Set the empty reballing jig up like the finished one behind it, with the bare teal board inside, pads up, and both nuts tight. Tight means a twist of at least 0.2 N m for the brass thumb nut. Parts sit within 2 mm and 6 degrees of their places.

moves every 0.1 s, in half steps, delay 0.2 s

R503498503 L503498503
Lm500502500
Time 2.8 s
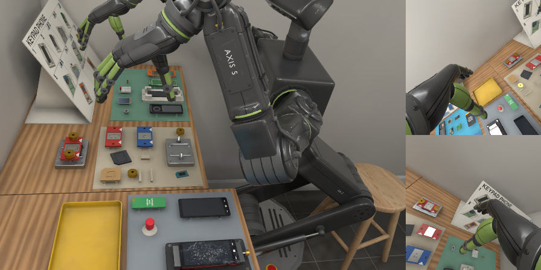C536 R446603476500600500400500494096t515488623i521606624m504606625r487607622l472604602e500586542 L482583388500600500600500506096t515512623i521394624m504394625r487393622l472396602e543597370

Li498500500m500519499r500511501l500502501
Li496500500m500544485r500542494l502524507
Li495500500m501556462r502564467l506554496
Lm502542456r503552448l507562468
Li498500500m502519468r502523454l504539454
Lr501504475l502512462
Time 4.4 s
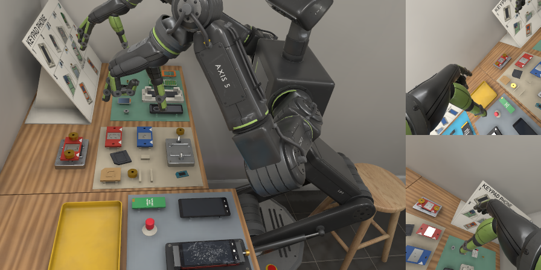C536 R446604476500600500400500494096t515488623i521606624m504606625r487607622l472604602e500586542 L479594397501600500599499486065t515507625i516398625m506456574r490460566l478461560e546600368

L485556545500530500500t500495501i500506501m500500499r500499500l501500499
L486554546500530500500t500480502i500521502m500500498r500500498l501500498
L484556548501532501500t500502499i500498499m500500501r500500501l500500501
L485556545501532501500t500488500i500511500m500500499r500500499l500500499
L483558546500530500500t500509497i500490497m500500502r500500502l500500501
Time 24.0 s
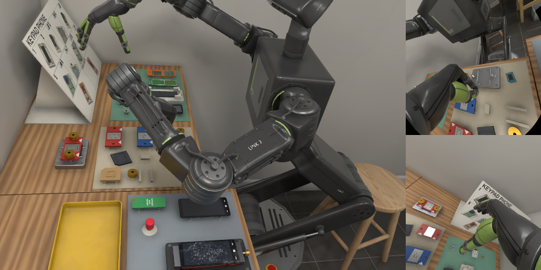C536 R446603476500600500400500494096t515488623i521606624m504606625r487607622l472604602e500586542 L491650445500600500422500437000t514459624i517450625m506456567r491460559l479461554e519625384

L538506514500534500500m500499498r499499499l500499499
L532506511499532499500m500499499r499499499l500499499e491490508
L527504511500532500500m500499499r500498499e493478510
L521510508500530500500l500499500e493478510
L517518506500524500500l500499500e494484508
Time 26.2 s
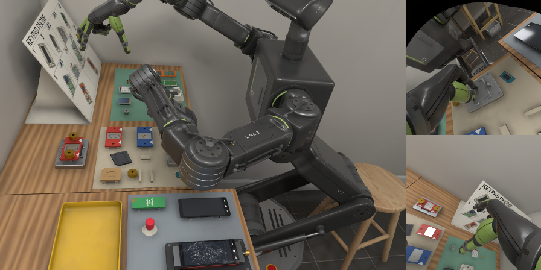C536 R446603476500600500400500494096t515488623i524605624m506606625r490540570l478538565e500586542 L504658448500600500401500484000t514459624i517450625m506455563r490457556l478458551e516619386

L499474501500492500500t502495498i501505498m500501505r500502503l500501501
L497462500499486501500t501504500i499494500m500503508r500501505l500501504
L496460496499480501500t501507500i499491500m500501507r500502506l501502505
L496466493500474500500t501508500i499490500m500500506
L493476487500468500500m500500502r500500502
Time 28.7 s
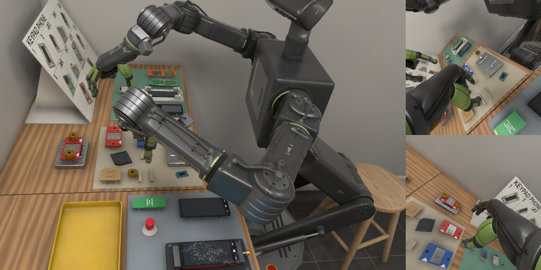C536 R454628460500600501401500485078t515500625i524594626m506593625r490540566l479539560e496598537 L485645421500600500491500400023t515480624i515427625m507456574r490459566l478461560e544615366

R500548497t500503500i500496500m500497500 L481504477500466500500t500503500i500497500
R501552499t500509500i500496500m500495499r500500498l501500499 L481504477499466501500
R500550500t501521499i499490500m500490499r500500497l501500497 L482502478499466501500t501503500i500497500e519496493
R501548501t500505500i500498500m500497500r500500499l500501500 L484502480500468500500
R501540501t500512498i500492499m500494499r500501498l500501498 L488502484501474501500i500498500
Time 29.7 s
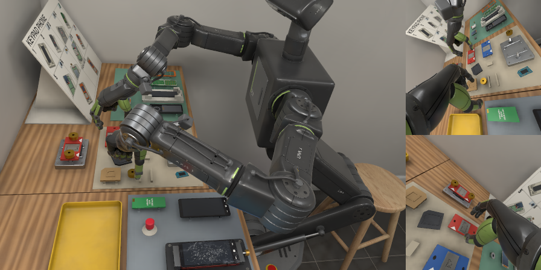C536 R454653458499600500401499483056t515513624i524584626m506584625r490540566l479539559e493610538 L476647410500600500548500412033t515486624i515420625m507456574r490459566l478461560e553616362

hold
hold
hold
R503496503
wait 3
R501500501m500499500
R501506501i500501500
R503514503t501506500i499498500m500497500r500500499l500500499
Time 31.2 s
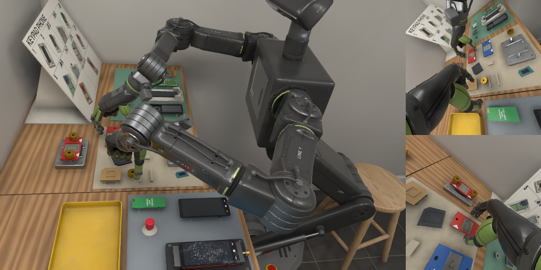C536 R454658458499600500401499483055t515513625i524583626m506583626r490540566l479539559e492612539 L476647409500600500548500412033t515486624i515420625m507456574r490459566l478461560e553616362

R503514503i500499500
R501508501
R501504501
Rl501500500
hold
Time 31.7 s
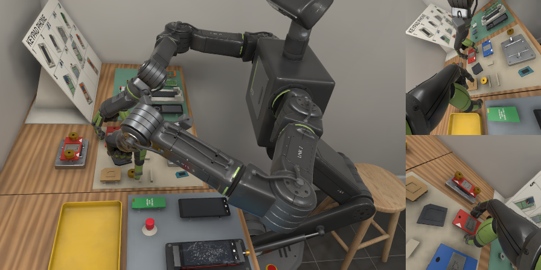C536 R454663458499600500401499483054t515512625i524582626m506582626r490540567l478539560e492615539 L476647409500600500548500412033t515486624i515420625m507456574r490459566l478461560e553615362

Rt500505500i500496500m500495500
hold
Ri500495500m500495500
Rt500504500i500495500m500499500
Rt500504500i500494500
Rt500500499i500497500
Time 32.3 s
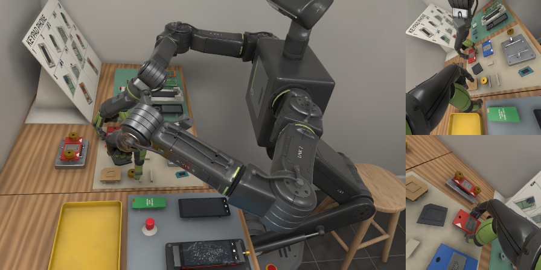C536 R454663458499600500401499483046t515517625i524578626m506577626r490540567l479539560e492615539 L476647409500600500548500412033t515486624i515420625m507456574r490459566l478461560e553615362

Rt500507499i500496499m500495499r500500499l500500499
Rt501516497i499492498m500491498r500500497l500500497
Rt502523496i499489498m500489497
Rr500500497l501500497
Rt502522495i499488498m500489497r500500497l501501497
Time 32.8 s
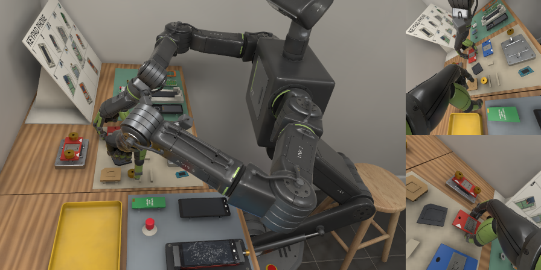C536 R454663458499600500401499483042t515518624i524575625m506575625r490540566l479539559e492615539 L476647409500600500548500412033t515486624i515420625m507456574r490459566l478461560e553615362

Rr500500497
Rr500500497l500500498
R501496501r500500497l500500498
R501494501
R501492501r500501497l500501498
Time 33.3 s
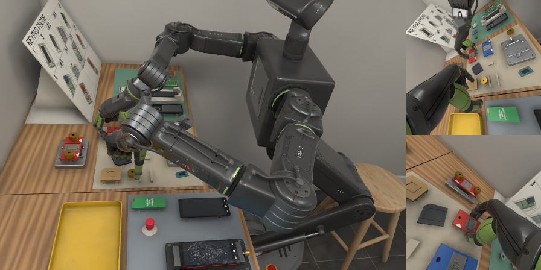C536 R454663458499600500401499483040t515519624i524575626m506575625r490540561l479540555e492615539 L476647409500600500548500412033t515486624i515420625m507456574r490459566l478461560e553615362

R504488502
R504484502
R501482501r500501499l500501499
R500482503
R501488501
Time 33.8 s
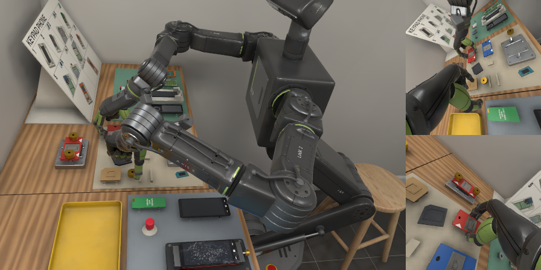C536 R454661458499600500401499483040t515519624i524575626m506575625r490541557l479540552e492614539 L476647409500600500548500412033t515486624i515420625m507456574r490459566l478461560e553615362

Rr499501499l500501499
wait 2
Lt500502501i500498501
Lt500507501i500492501
Lt500515501i500484500
Lt500521499i500479498
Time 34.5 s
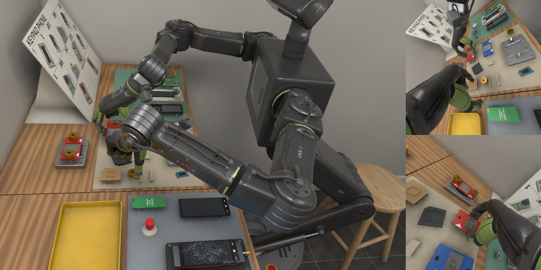C536 R454659458499600500401499483040t515519624i524575626m506575625r490542556l478542551e492613539 L476647409500600500548500412034t515486624i515419625m507456574r490459566l478461560e553615362

Lt500520498i500483497
hold
Lt500505499
hold
hold
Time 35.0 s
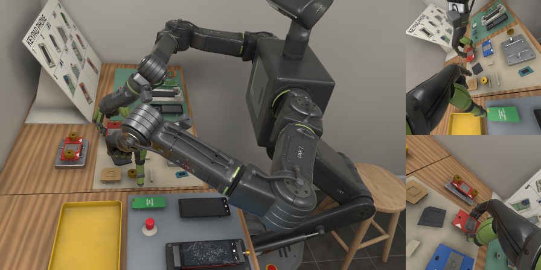C536 R454659458499600500401499483040t515519624i524575626m506575625r490542556l478542551e492613539 L476647409500600500548500412070t515511623i515396624m507456574r490459566l478461560e553615362

hold
R503484506
R504470507500498500500
R507458513
R508450517499496499500
R511452523500490500500t503522495r500501500
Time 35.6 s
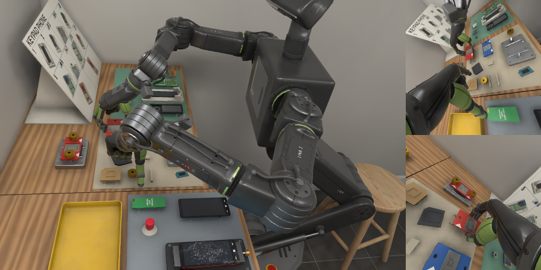C536 R455655459499600500402499483040t515519624i524575626m506575625r490542556l478542551e492611539 L476647409500600500548500412072t515512623i515395623m507456574r490459566l478461560e553615362

R515460530500486500500 L501498504t500498501i500501501
R516466534500484500500 L498498513
R519470537500480500500 L492498524t500495501i500505502
R521472540500480500500 L486498535t500495502i500510503m500500499l501500499
R524472546500480500500 L482500545t500494501i500504501m499500500l501500500
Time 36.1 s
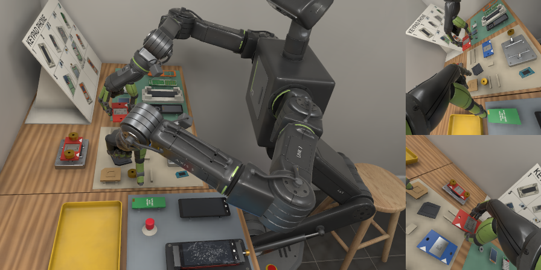C536 R458644466499600500404499471040t516519624i524575626m506575625r490543556l478542551e493606548 L475647411500600500548500412070t515511624i515395624m507456574r490459566l478461560e552615362

R528476550500478497500 L480504549i500503500
R531478553500478497500 L480506549t500491500i500506499
R534484559500478500500 L482508548t500493502i500505501m500500499r500500499l500499499
R536486565500480500500 L485510545500498500500t500501499i500497499m501500500r500501500l500499500
R536492565500482500500 L488514539t500498498i500504496
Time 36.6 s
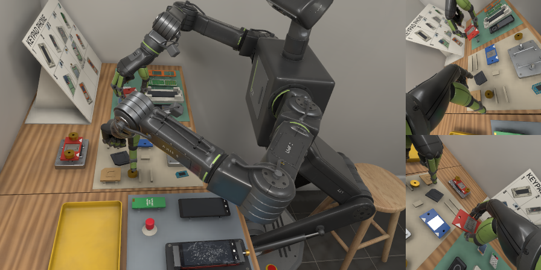C536 R465638479500600500412500453040t516519624i524575626m506575625r490543556l478542551e495605564 L469649423500600500548500412053t515500626i515407627m506456574r490459566l479461560e544615366

R534494559500482500500 L488516534t500496495i500506494r500500501
R528496547501486499500 L489522529t499492493i500508492
R522496535500490497500 L489528527t499495494i500504492e484502509
R512496519 L494536522t500497494l500501500
R501498501500500500500 L503494500500500500500t500495498i500504500r500500499
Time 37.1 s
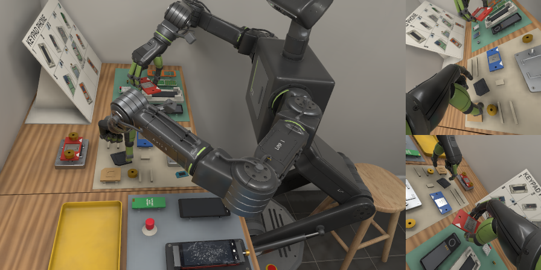C536 R473637494499600500420499440040t516519624i524575626m506575625r490543556l478542551e501607582 L466654432500600499549499413043t515493620i515415620m507456574r490460566l479460560e537616369

Lt501487497i501510499m500500497r500500497l500500498
R503496503 Lt501482496i502517497
Rt500522495 Lt501484496i502515496m500500497r500500497l501500497
Li501508498m500500497r500500497l501500497
R501498501 Lt499514500i498485501m500500503r500500502l500500502
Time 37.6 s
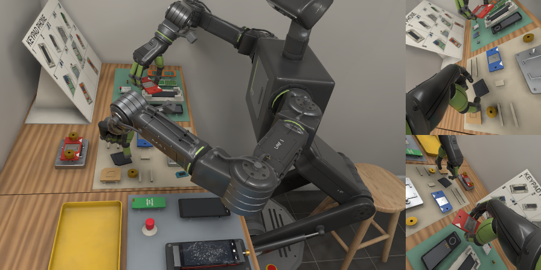C536 R474637494499600500421500439040t516519624i524575626m506575625r490543556l478542551e501608583 L466655433500600500549500413020t516478615i516429615m507456571r490460564l479461558e537615369

R500498497 Lr500500502l500500502
R497498494500502500500
R493498490500504500500 Lt499506500r500500502l500500501
R492498486500506500500 Lt499502500
R489498483500506500500
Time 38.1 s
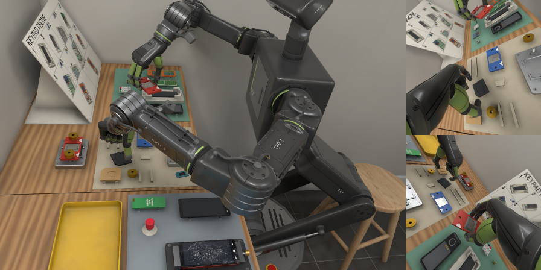C536 R473637493500600500420500440040t515519624i524574626m506575625r490543556l478542551e501607582 L465655433500600500549499413037t515488614i515417615m507456574r490460565l479461559e537615369

R489498483499508501500 Lt501500500
R489498483499508501500 Lt501500500
R491496484500506500500
R492496488501504501500
R495496491
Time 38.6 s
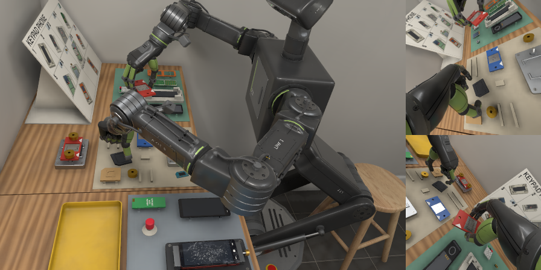C536 R469637488500600500416500445040t515519624i524574626m506575625r490543556l478542551e498606577 L465655433500600500549499413038t515490614i515417615m507456574r490460566l479461559e537615369

R499498496499502501500
hold
Rt503522495
hold
hold
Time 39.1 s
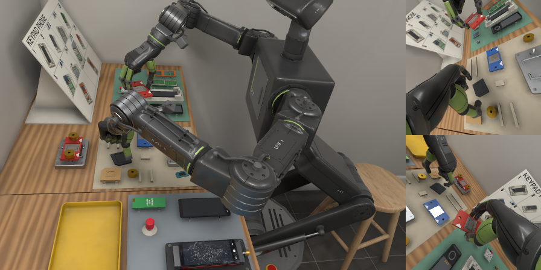C536 R468637486499600500415499447040t515519624i524574626m506575625r490543556l478542551e497606574 L465655433500600500549500413038t515490614i515417615m507456574r490460566l479461559e537615369

L500502503
L498506507
L495512513
L494518514
L494522511
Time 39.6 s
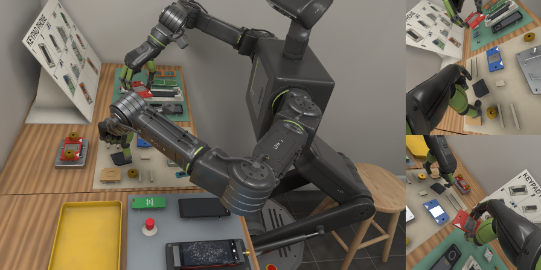C536 R468637486499600500415499447040t516519625i524574626m506574625r490543556l478542551e497606574 L465656433500600500549500413038t515490614i515417615m507456574r490460566l479461559e536615370

L496524507
L498524504
L501524504
L503516503
L503510503
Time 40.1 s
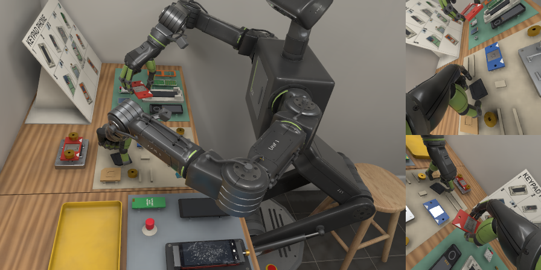C536 R468637486499600500415499447040t516519625i524574626m506574625r490543556l478542551e497606574 L463663435500600500549499413038t515490614i515417615m507456574r490460566l479461559e534618371

Rt501522495 L501506501
L501504501
hold
L501500501
hold
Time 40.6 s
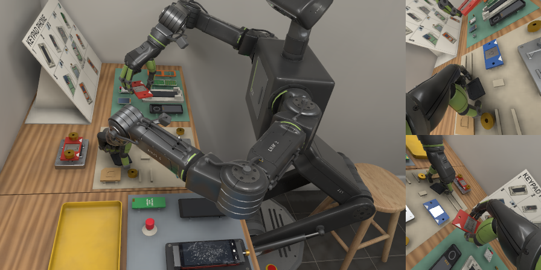C536 R468637486499600500415499447040t516519625i524574626m506575625r490543556l478542551e497606574 L463666436500600500549500413038t515490614i515417615m507456574r490460566l479461559e534619371

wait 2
L501500501t501495493i501505492
L501502501
Li501504494
L501498501t500496498i500504499
Lt500495499i500505500
Li500502500
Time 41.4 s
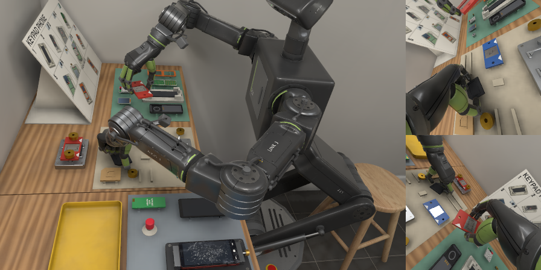C536 R468637486499600500415499447040t516519625i524574626m506575625r490543556l478542551e497606574 L463667435500600500549499413030t516485607i516422607m507456574r490460566l479461559e534620371

Lt500499500
Lt500498499i500503499m500500499r500500499l500500499
Lt501497499i501505499m500500497r500500497l500500497
hold
Lt500496499i500504499m500500497r500500497
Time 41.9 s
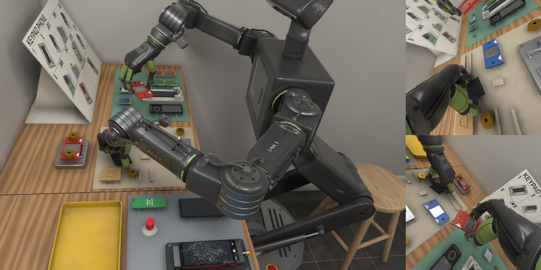C536 R468637486499600500415499447040t516519625i524574626m506575625r490543556l478542551e497606574 L463667435500600500549500413027t516482607i516425607m507456574r490460566l479461559e534620371

Li500503500m500500497r500500497l501499498
Lt500497500m500500497
Lt500499500i500501500m500500499r500500499l500500499
Lt500501500i500499500m500500502r500500502l500501501
Lt499502500i500497500r500500502
